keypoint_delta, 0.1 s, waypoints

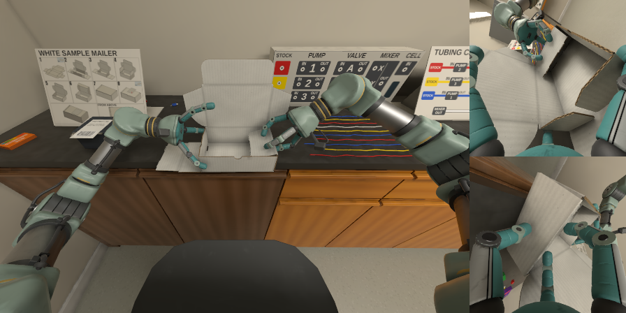R 113 314 400, -74 67 -1, -67 -74 -1, 55, tips 0 -36 147, 31 18 146, -31 17 147. L -74 287 403, 98 18 2, -8 51 -86, 142, tips 0 100 134, 84 -48 137, -87 -50 135. Base. Head 0 43. Camera 379, 0 69 73, 100 0 0

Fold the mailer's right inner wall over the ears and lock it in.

R464481502566526500546566500i500498500m500498500 L500500500500500500500500500t500499501i501500499m501501501 B500500500 E500499
